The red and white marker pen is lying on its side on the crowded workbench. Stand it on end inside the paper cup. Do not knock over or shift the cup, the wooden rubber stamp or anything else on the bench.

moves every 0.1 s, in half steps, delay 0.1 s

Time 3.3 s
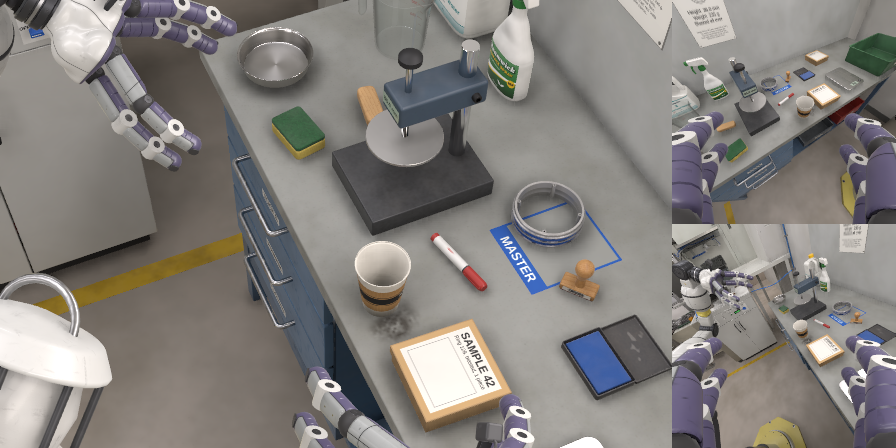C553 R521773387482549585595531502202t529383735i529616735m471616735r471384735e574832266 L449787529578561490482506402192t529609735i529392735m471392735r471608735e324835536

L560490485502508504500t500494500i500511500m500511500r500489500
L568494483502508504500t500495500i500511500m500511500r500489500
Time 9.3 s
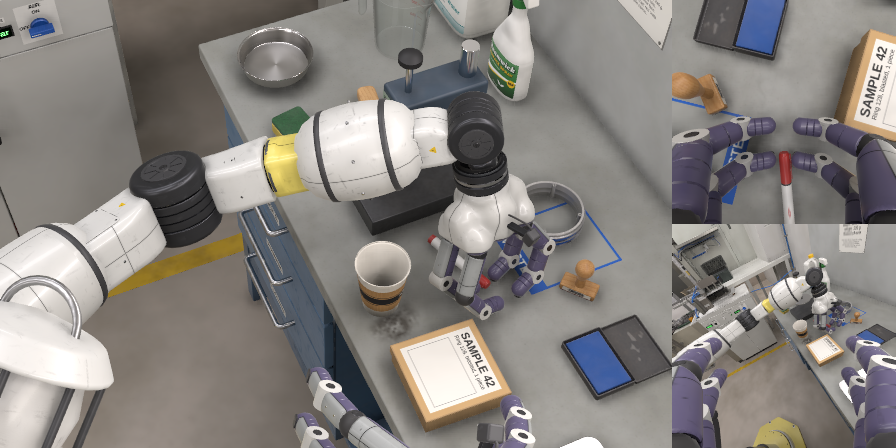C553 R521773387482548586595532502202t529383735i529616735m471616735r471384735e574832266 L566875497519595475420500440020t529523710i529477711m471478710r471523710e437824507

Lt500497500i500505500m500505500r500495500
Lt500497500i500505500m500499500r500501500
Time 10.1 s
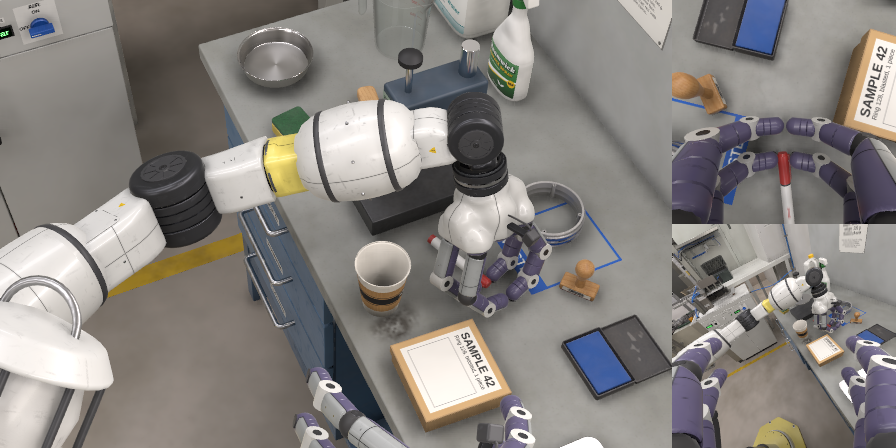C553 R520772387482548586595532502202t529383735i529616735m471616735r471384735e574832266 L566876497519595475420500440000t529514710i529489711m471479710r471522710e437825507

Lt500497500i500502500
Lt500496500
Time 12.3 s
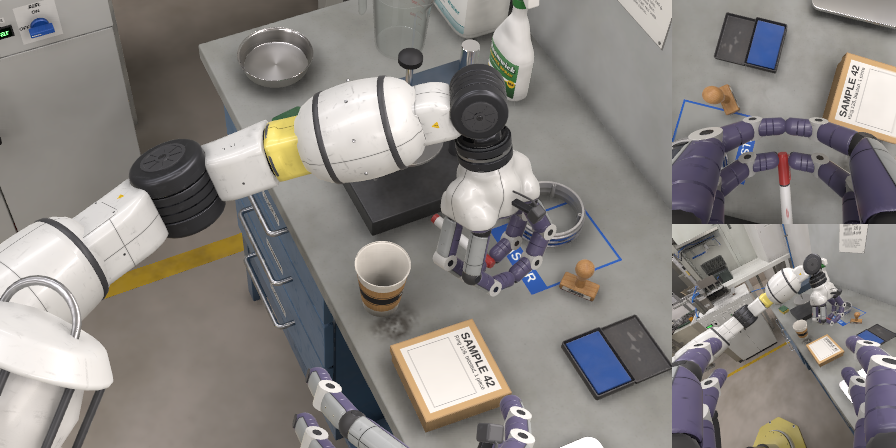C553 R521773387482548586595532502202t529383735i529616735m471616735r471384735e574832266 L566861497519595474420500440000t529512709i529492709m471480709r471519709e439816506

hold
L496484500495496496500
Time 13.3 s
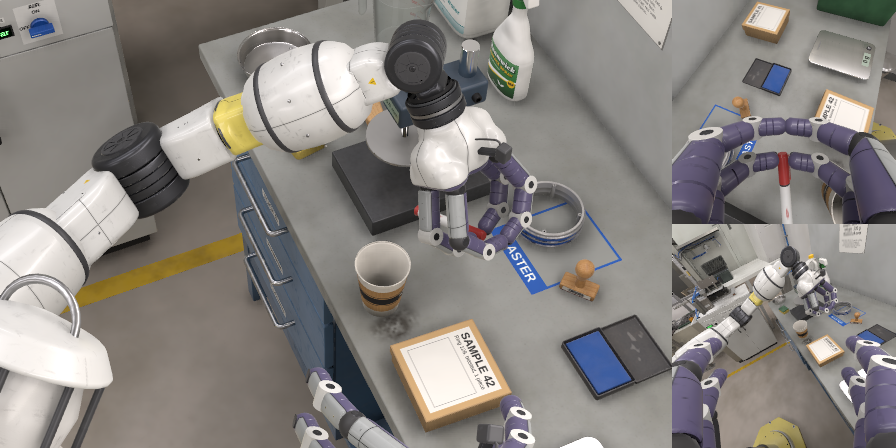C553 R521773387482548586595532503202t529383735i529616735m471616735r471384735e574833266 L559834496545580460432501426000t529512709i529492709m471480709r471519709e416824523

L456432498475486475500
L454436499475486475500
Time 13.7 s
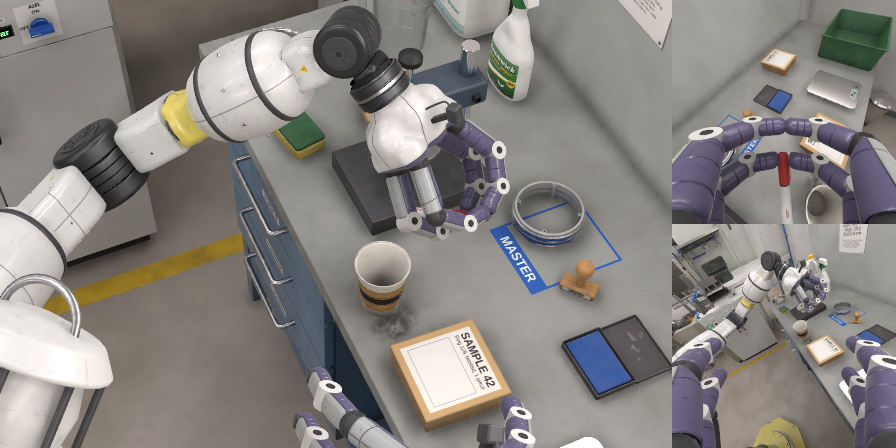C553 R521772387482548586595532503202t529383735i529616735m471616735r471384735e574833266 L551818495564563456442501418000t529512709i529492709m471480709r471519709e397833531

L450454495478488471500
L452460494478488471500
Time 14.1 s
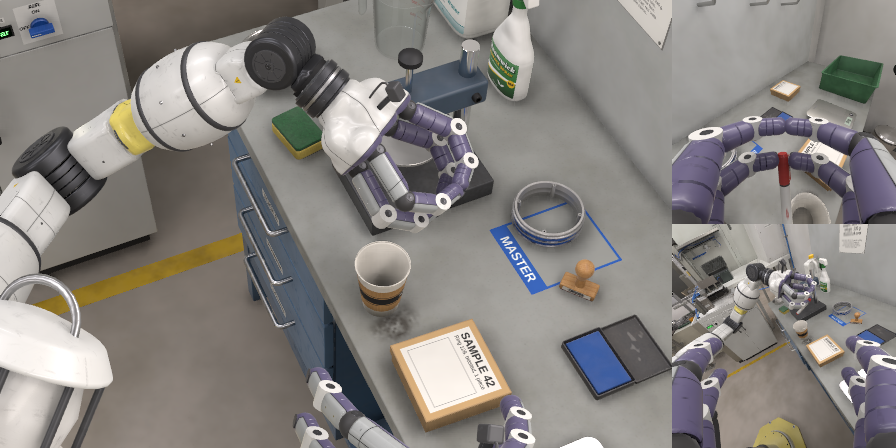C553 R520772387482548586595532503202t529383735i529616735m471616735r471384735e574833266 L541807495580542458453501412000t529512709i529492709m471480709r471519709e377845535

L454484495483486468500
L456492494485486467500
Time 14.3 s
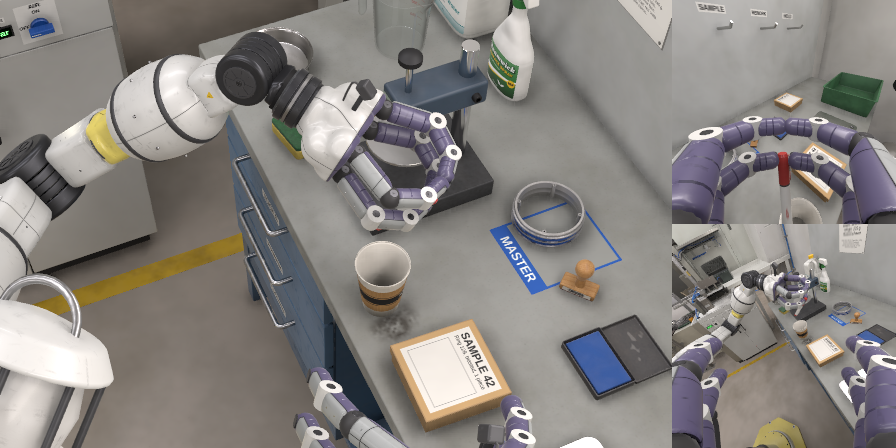C553 R520772387482548586595532503202t529383735i529616735m471616735r471384735e574833266 L536804494587531461459501409000t529512709i529492709m471480709r471519709e366850535

L459502494486488469500
L465506493487490471500
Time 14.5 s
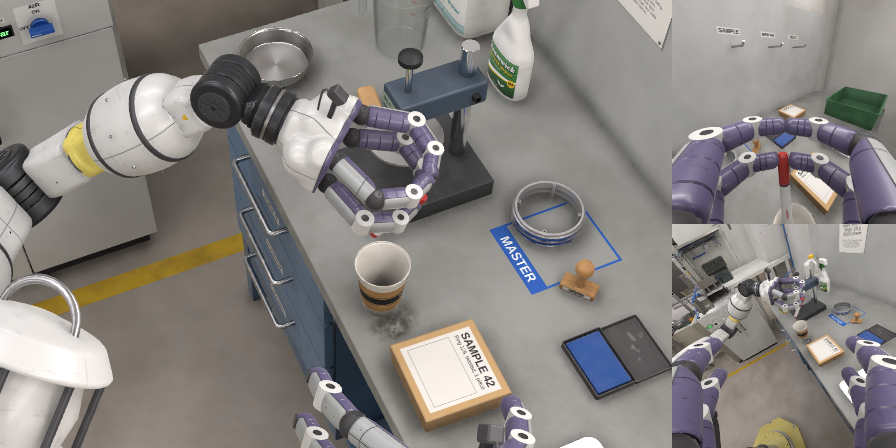C553 R521772387482548586595532503202t529383735i529616735m471616735r471384735e574833266 L532803494592518465465501406000t529512709i529492709m471480709r471519709e356856534

L472512494491490473500
L479514495493492479500
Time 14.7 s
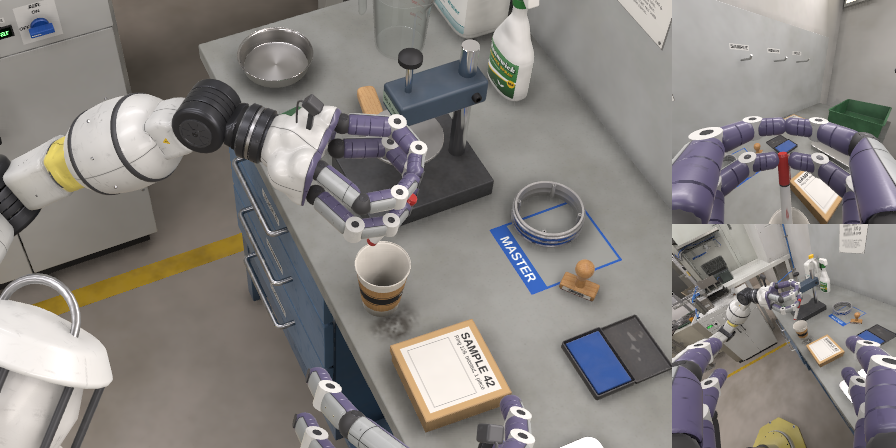C553 R520772387482548586595532502202t529383735i529616735m471616735r471384735e574832266 L528803493595508469469500405000t529512709i529492709m471480709r471519709e348861532

L485516497493494483500
L490512498496496488500
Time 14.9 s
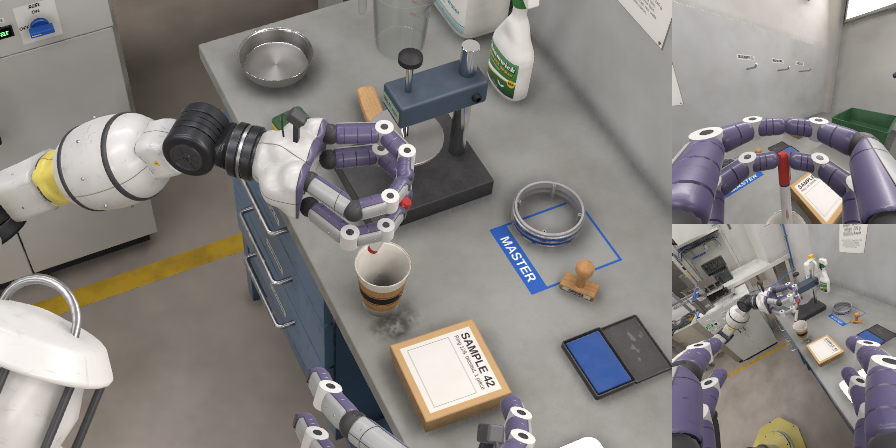C553 R520772387482548586595532503202t529383735i529616735m471616735r471384735e574832266 L526804493596500472472500404000t529512709i529492709m471480709r471519709e344865531

L494510497498498492500
hold
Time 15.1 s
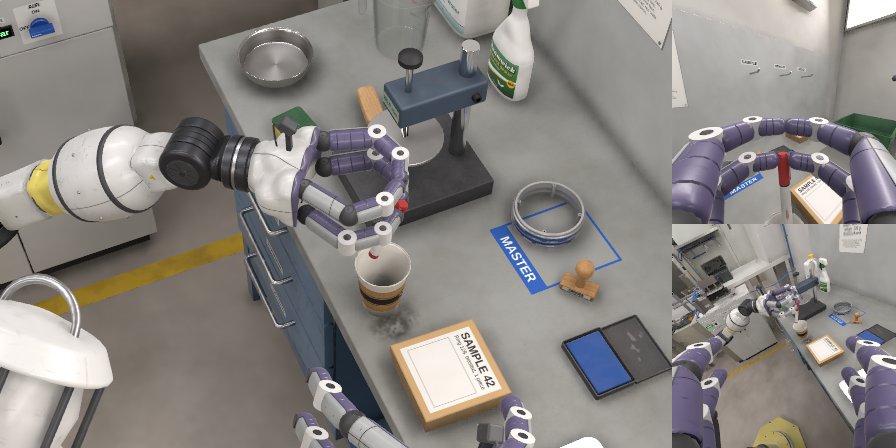C553 R521773387482548586595532502202t529383735i529616735m471616735r471384735e574832266 L525805493596496474474500403000t529512709i529492709m471480709r471519709e342867530

hold
hold
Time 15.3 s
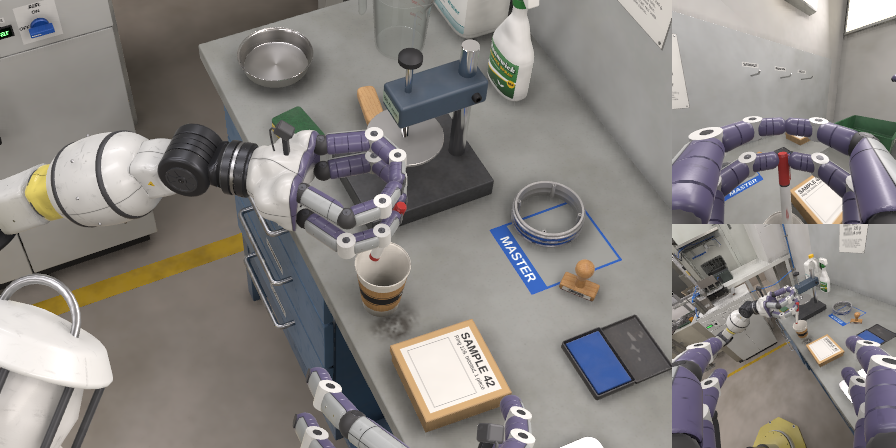C553 R520772387482548586595532502202t529383735i529616735m471616735r471384735e574832266 L525806493596495474474500403000t529512709i529492709m471480709r471519709e342867530

L499500498
L499502498
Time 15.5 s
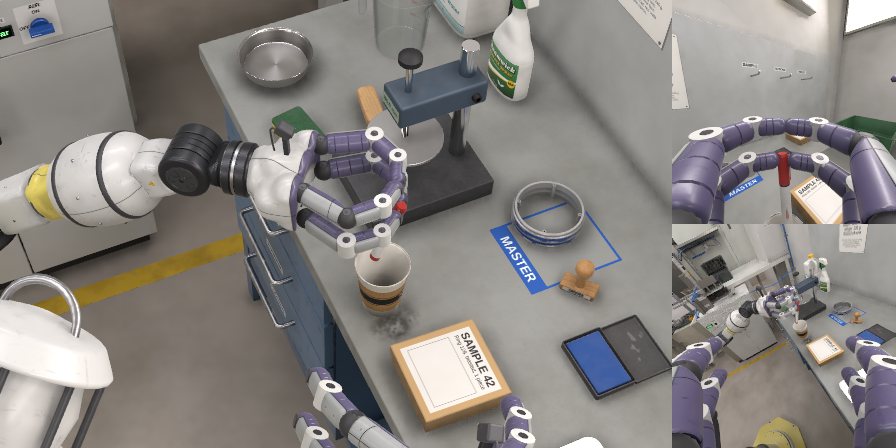C553 R520773387482548586595532502202t529383735i529616735m471616735r471384735e574832266 L525806493596495474474500404000t529512709i529492709m471480709r471519709e342867530

L502516499
L503532501
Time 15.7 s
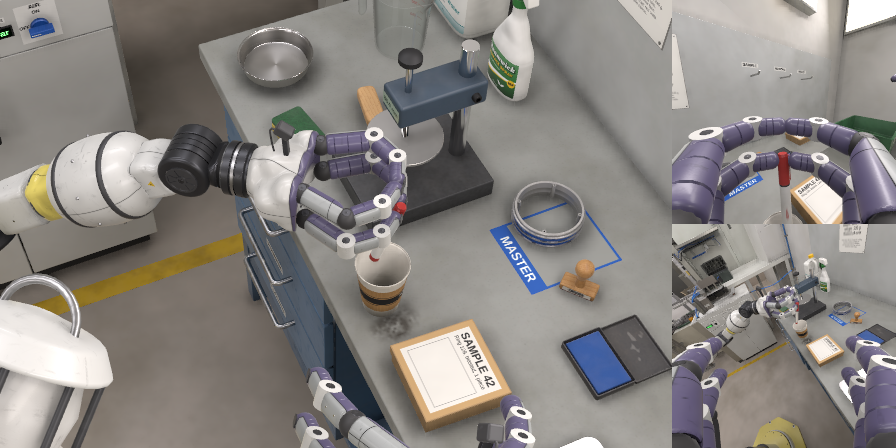C553 R520772387482548586595532502202t529383735i529616735m471616735r471384735e574832266 L525807493596495474474500404000t529512709i529492709m471480709r471519709e341868529

L503548501
L502560499
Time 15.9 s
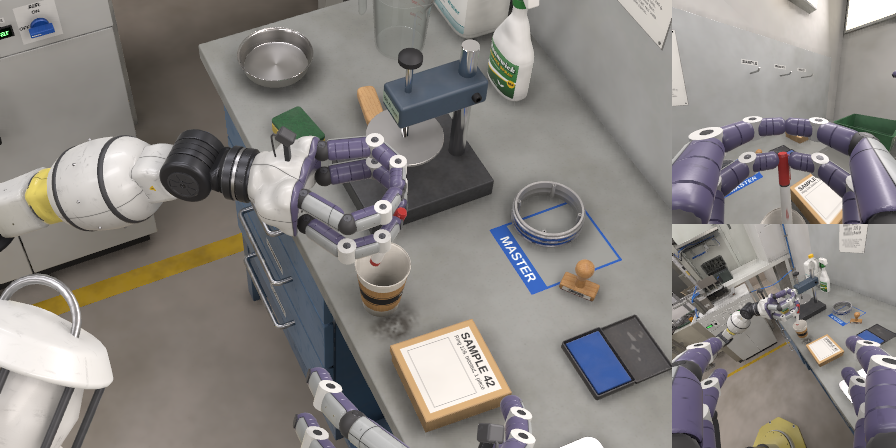C553 R521773387482548586595532502202t529383735i529616735m471616735r471384735e574832266 L525812493596495474474500404000t529512709i529492709m471480709r471519709e340869528

L502566499
L500568500
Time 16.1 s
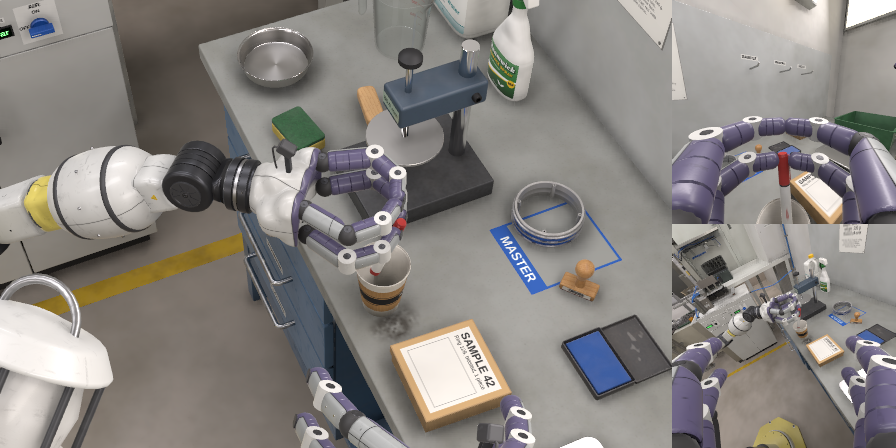C553 R521773387482548586595532502202t529383735i529616735m471616735r471384735e574832266 L525819493596495474474500404000t529512709i529492709m471480709r471519709e337872527

L500564500
L500558500
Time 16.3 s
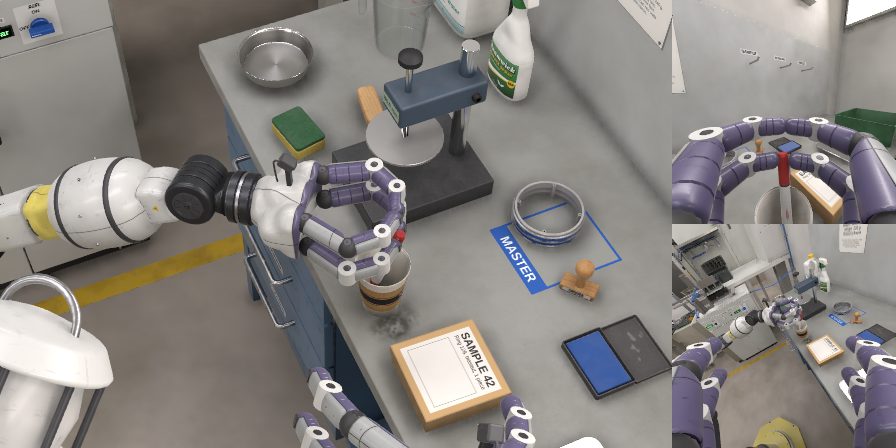C553 R520772387482548586595532502202t529383735i529616735m471616735r471384735e574832266 L525826493596494474474500404000t529512709i529492709m471480709r471519709e335874525

L500550500
L500538500
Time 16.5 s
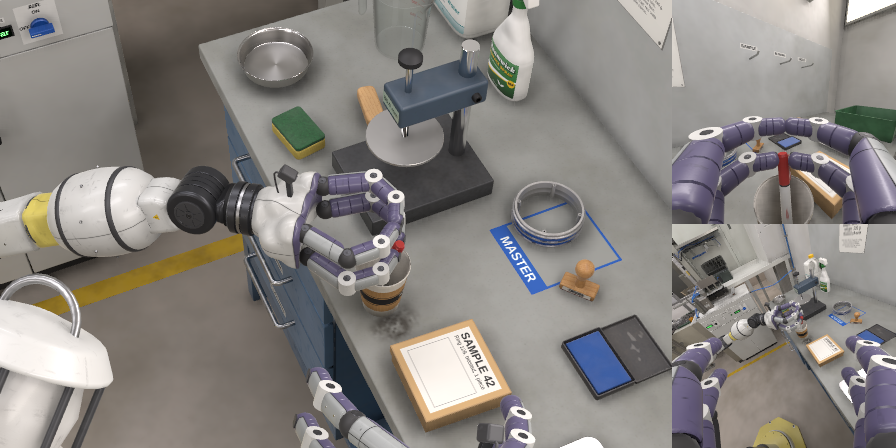C553 R521773387482548586595532502202t529383735i529616735m471616735r471384735e574832266 L525832493596494474474500404000t529512709i529492709m471480709r471519709e334876524

L500530500
L500520500
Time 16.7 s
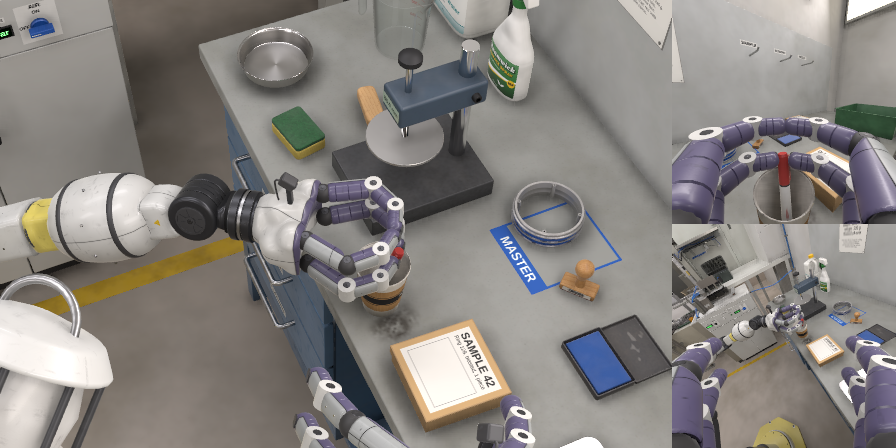C553 R520772387482548586595532502202t529383735i529616735m471616735r471384735e574832266 L525835493596494474474500404000t529512709i529492709m471480709r471519709e333878523

L500514500
L500510500
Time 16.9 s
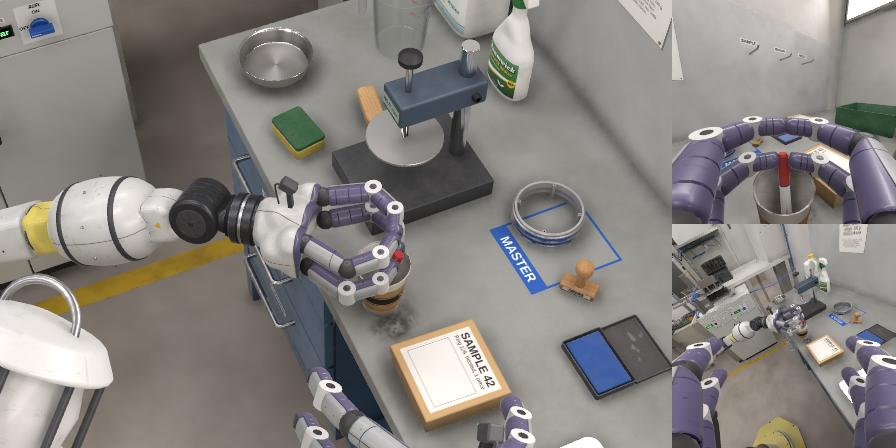C553 R521772387482548586595532502202t529383735i529616735m471616735r471384735e574832266 L525837493596495474474500404000t529512709i529492709m471480709r471519709e332878523

hold
hold
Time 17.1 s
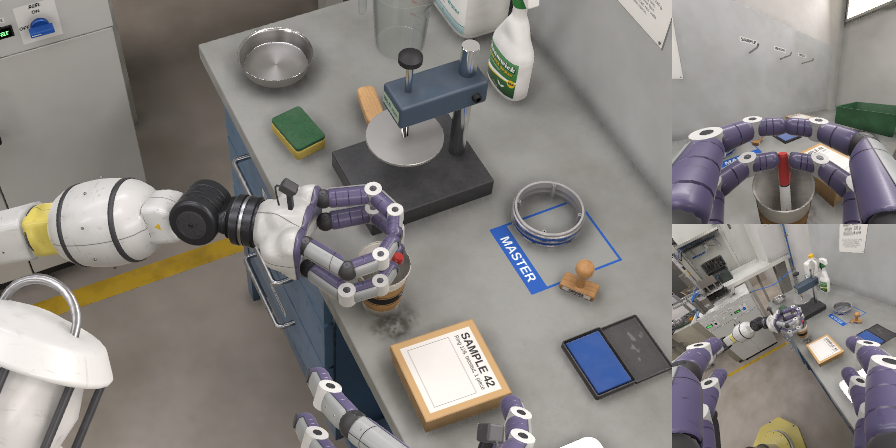C553 R521773387482548586595532502202t529383735i529616735m471616735r471384735e574832266 L525838493596495474474500404000t529512709i529492709m471480709r471519709e332879523

hold
Lt500496497i500508495m500509496r500491496
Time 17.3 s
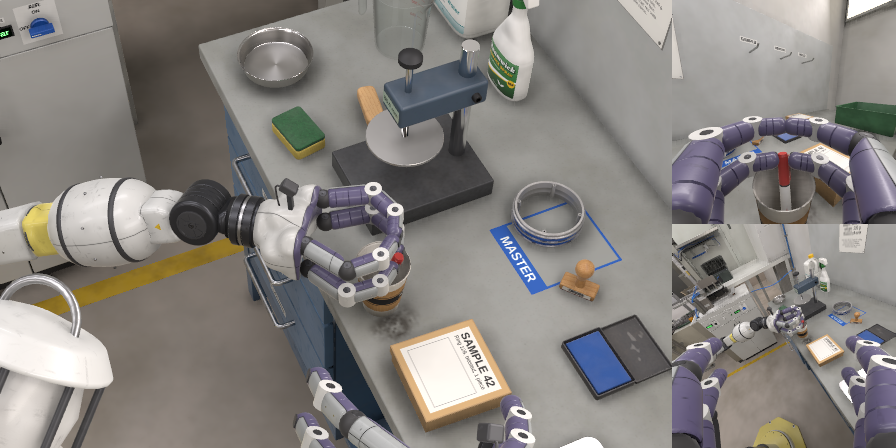C553 R520773387482548586595532502202t529383735i529616735m471616735r471384735e574832266 L525838493596495474474500404000t529512709i529492709m471480709r471519709e332878523

Lt500506500i500495498m500500498r500500498
Lt500517503i500481501m500491501r500510501
Lt500520502i500476502m500488501r500513501
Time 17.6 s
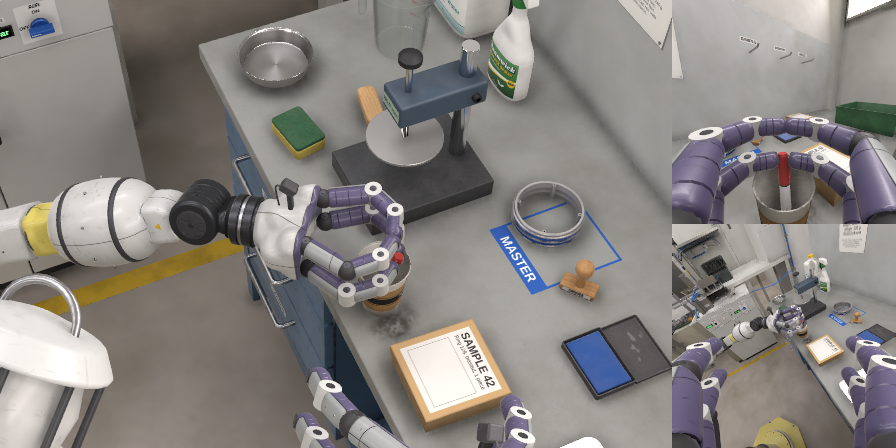C553 R521773387482548586595532502202t529383735i529616735m471616735r471384735e574832266 L525838493596495474474500404000t529514709i529490708m471479709r471520709e332878523

Lm500487502r500513502
Lm500493501r500506501
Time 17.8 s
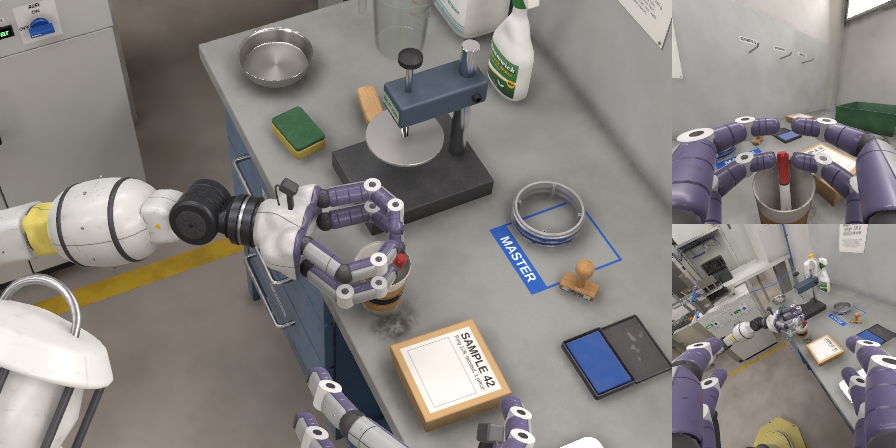C553 R520773387482548586595532502202t529383735i529616735m471616735r471384735e574832266 L525838493596495474474500404031t529529711i529473710m471471710r471529710e332878523

Lm500498500
hold
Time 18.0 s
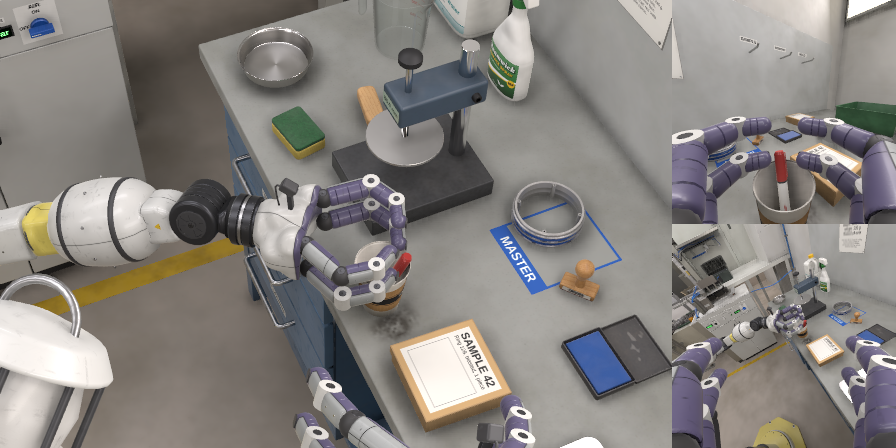C553 R520773387482548586595532502202t529383735i529616735m471616735r471384735e574832266 L525838493596495474474500404040t529533711i529468711m471467711r471533710e332878523

hold
hold
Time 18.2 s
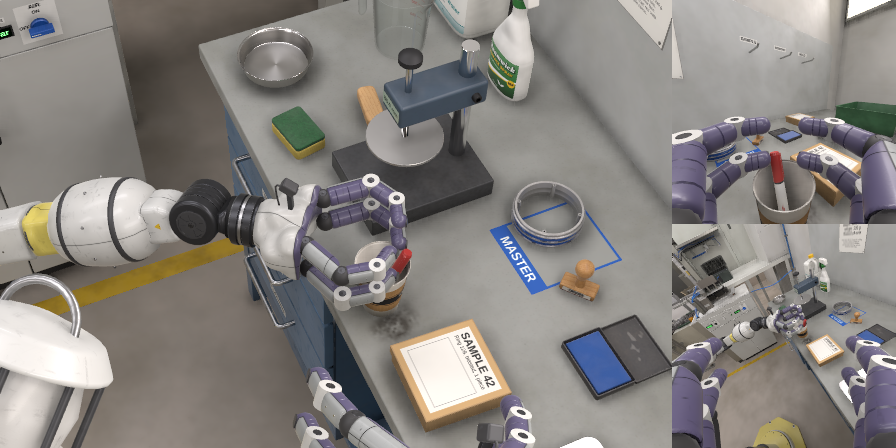C553 R521773387482548586595532502202t529383735i529616735m471616735r471384735e574832266 L525838493596495474474500404040t529533711i529467711m471467711r471533710e332878523

L498494501
L496486502
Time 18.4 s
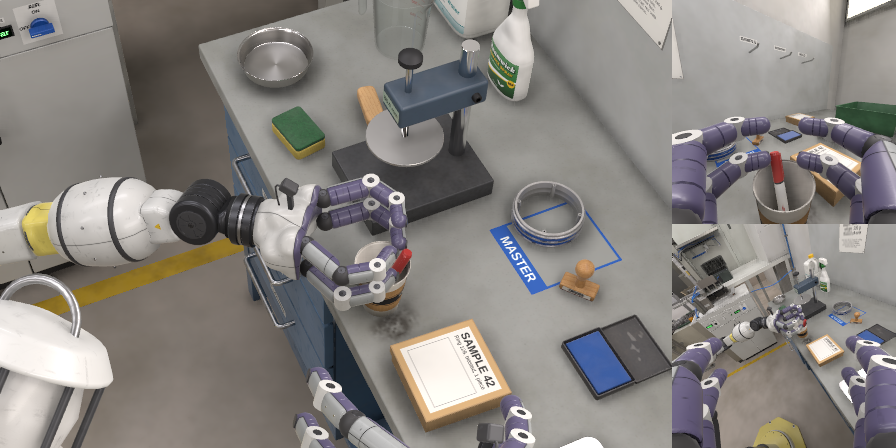C553 R521773387482548586595532502202t529383735i529616735m471616735r471384735e574832266 L525837493596495474474500404040t529533711i529467711m471467711r471533710e332878523

L492474502
L486462503
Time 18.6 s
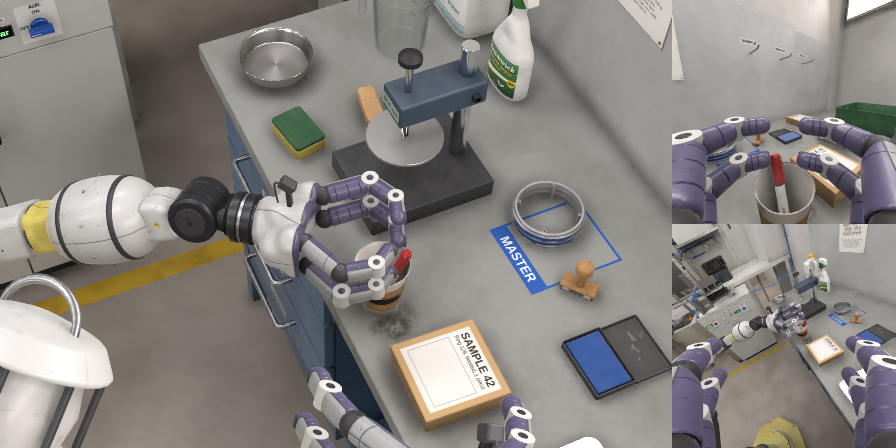C553 R521773387482548586595532502202t529383735i529616735m471616735r471384735e574832266 L524835493596495474474500404040t529533711i529467711m471467711r471533710e332877524

L476452506
L463444511
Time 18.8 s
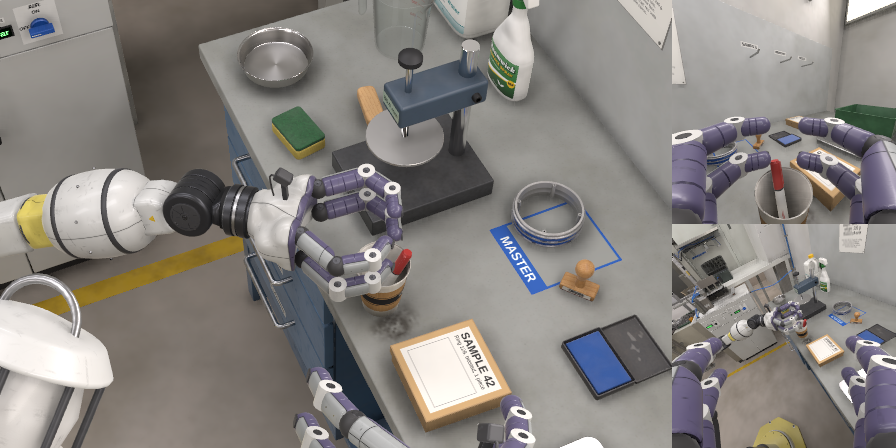C553 R521773387482548586595532502202t529383735i529616735m471616735r471384735e574832266 L522829494596495474474500403040t529533711i529467711m471467711r471533710e330874525

L453442513
L444446514
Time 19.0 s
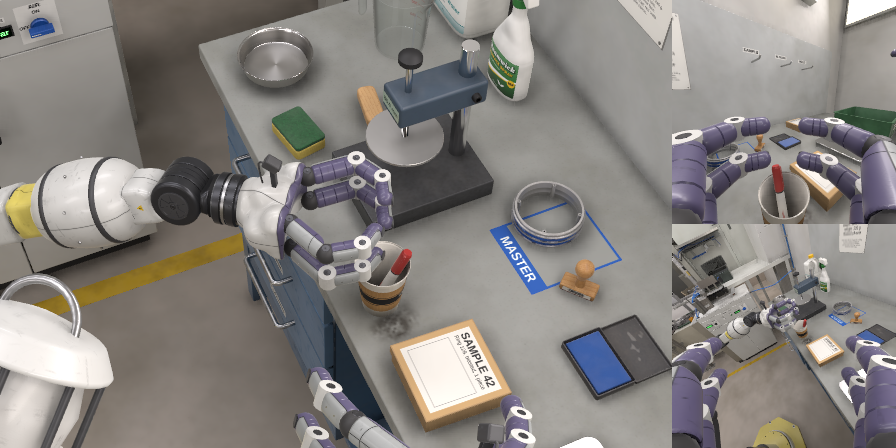C553 R520772387482548586595532503202t529383735i529616735m471616735r471384735e574832266 L516823495596495474474500403040t529533711i529467711m471467710r471533710e325868527

L446456513
L452466512
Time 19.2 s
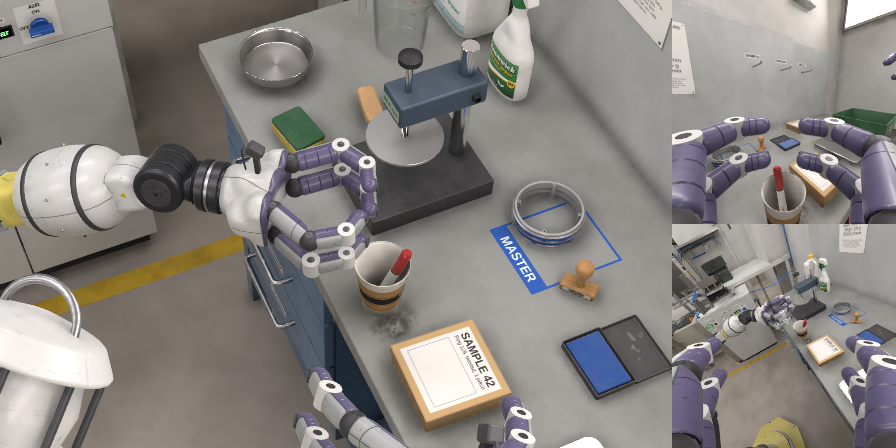C553 R520772387482548586595532503202t529383735i529616735m471616735r471384735e574832266 L510818497597495474474500403040t529533711i529467711m471467710r471533710e319863527

L463478511
L474486507
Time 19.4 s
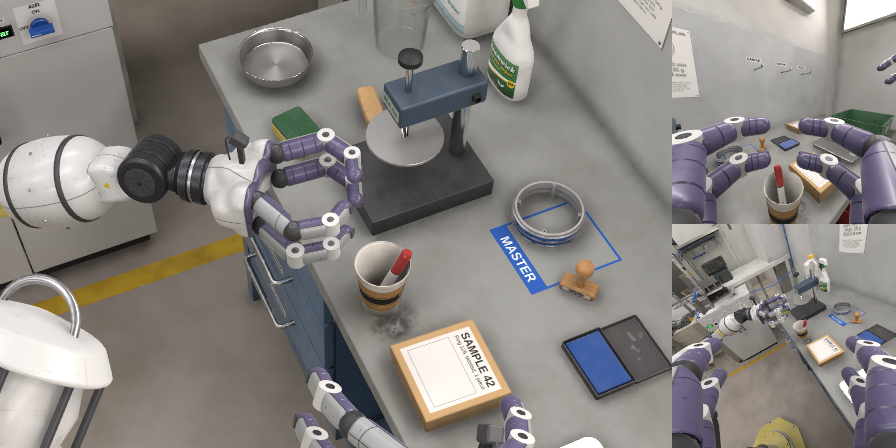C553 R521773387482548586595532502202t529383735i529616735m471616735r471384735e574832266 L506815498596495474474500403040t529533711i529467711m471467710r471533710e314860527

L486492503
L495498503
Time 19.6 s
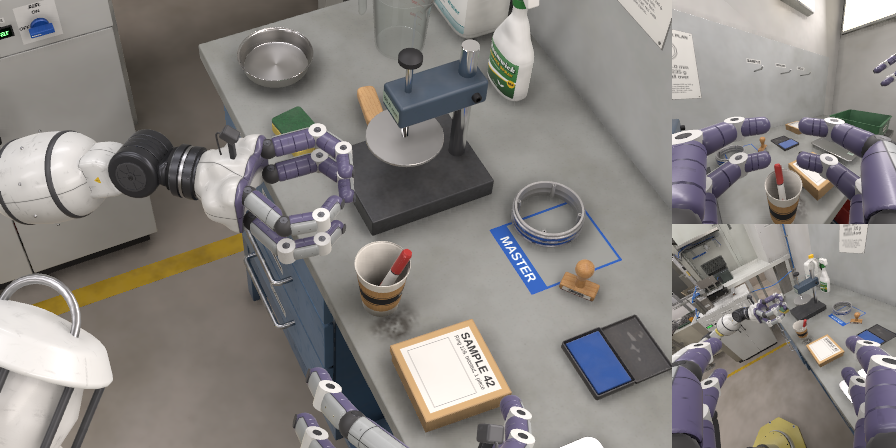C553 R520772387482548586595532502202t529383735i529616735m471616735r471384735e574832266 L504814498596495474474500403040t529533711i529467711m471467710r471533710e312859527

hold
hold
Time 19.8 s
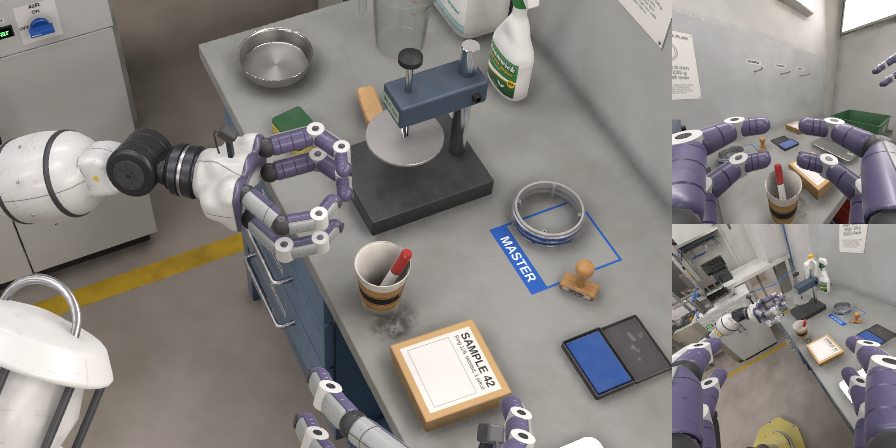C553 R520773387482548586595532502202t529383735i529616735m471616735r471384735e574832266 L504814499596495474474500404040t529533711i529467711m471467710r471533710e312860527

L502500499
hold
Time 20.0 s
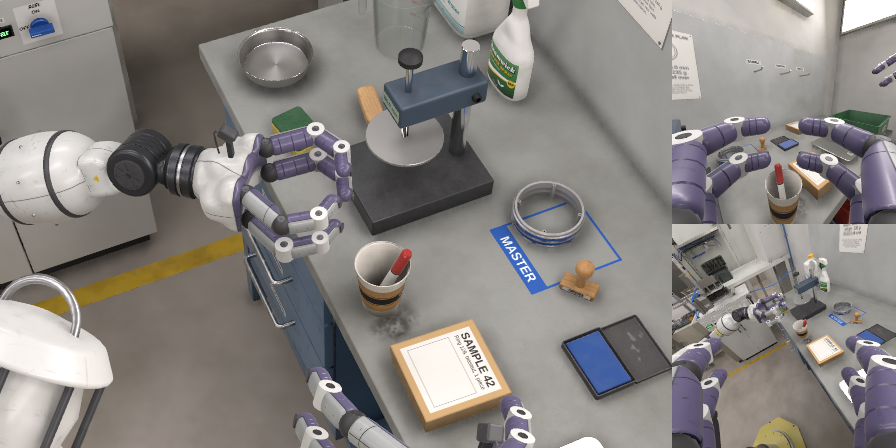C553 R520773387482548586595532502202t529383735i529616735m471616735r471384735e574832266 L504814498596495474474500404040t529533711i529467711m471467710r471533710e312860526

hold
hold
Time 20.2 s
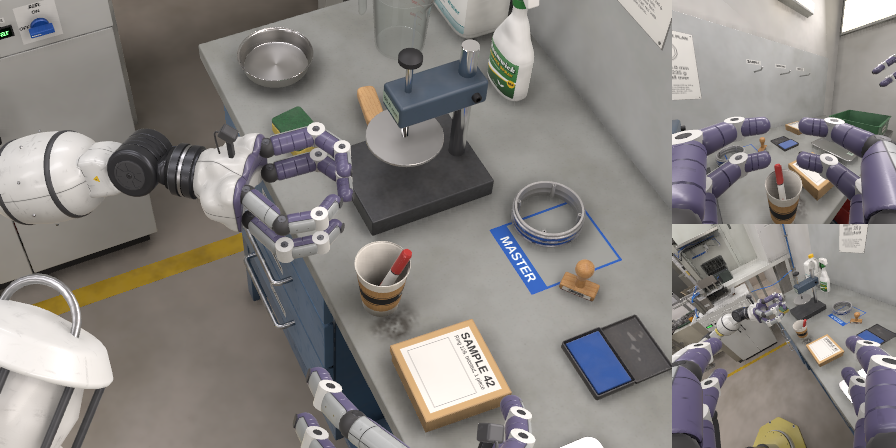C553 R520773387482548586595532502202t529383735i529616735m471616735r471384735e574832266 L504814498596495474474500404040t529533711i529467711m471467710r471533710e312860526

hold
hold
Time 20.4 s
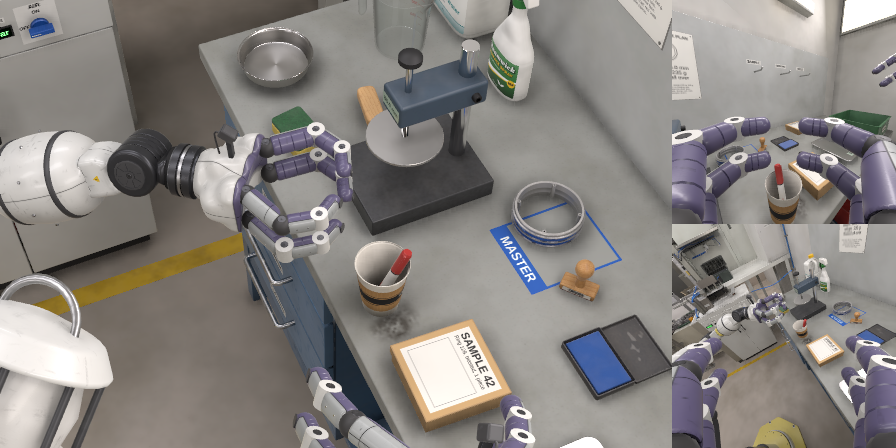C553 R520773387482548586595532502202t529383735i529616735m471616735r471384735e574832266 L504814498596495474474500404040t529533711i529467711m471467710r471533710e312860526

hold
hold
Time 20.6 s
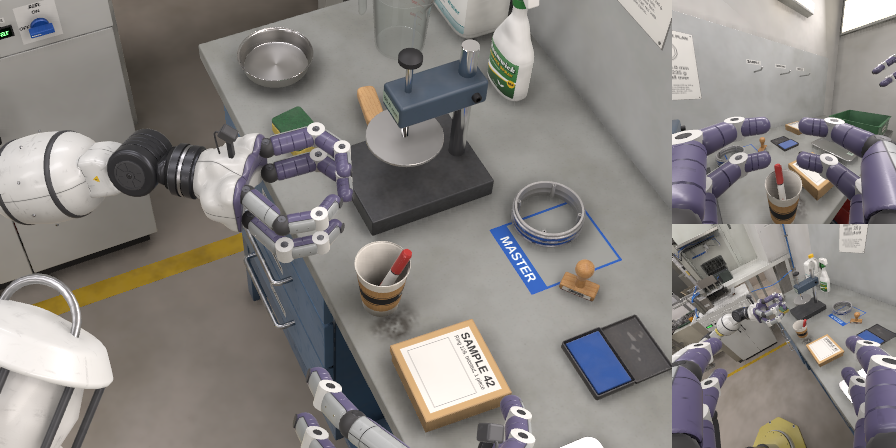C553 R520773387482548586595532502202t529383735i529616735m471616735r471384735e574832266 L504814498596495474474500404040t529533711i529467711m471467710r471533710e312860526

done
